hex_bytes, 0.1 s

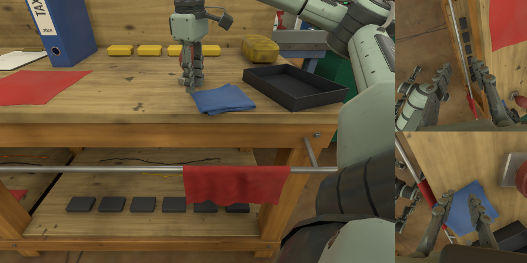R -9 194 501, 5 100 6, 47 -8 88, 32. L -484 60 253, 0 94 35, 1 -35 94, 44. Camera 1107, 0 58 82, 100 0 0

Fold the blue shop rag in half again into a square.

81B8128097FA7F38E3BA58008008008008008009EA
